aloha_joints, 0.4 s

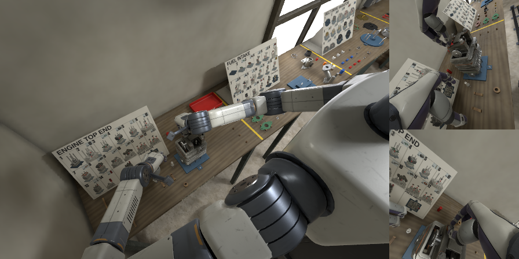R joints 45 -3 -76 88 7 -95 79, 480 133 231, -1 1 -100, 100 -6 -1, 2, tips 13 34 124, 16 57 125, 6 45 63, -10 43 56, -22 42 51. L joints 20 72 -55 109 72 -29 -19, 417 296 170, 0 1 -100, -67 74 0, 81, tips 15 2 124, 24 -95 125, 6 -95 125, -10 -40 66, -22 -39 59. Torso joints 938. Base. Camera 88 344 950, 44 -31 -84, -58 -82 0
[0.340, 1.259, -0.966, 1.906, 1.263, -0.510, -0.338, 0.85, 0.015, 0.002, 0.124, 0.024, -0.095, 0.125, 0.006, -0.095, 0.125, -0.010, -0.040, 0.066, -0.022, -0.039, 0.059, 0.785, -0.052, -1.329, 1.540, 0.123, -1.655, 1.386, 0.02, 0.013, 0.034, 0.124, 0.016, 0.057, 0.125, 0.006, 0.045, 0.063, -0.010, 0.043, 0.056, -0.022, 0.042, 0.051, 0.938, 0.000, 0.000, 0.000]

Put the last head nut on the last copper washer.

[0.341, 1.258, -0.966, 1.905, 1.264, -0.510, -0.339, 0.85, 0.015, 0.002, 0.125, 0.024, -0.095, 0.125, 0.006, -0.095, 0.125, -0.010, -0.040, 0.065, -0.021, -0.039, 0.060, 0.894, -0.173, -1.435, 1.360, 0.242, -1.866, 1.839, 0.00, 0.016, 0.043, 0.122, 0.018, 0.049, 0.122, 0.006, 0.045, 0.063, -0.011, 0.043, 0.055, -0.021, 0.042, 0.051, 0.938, 0.000, 0.000, 0.000]
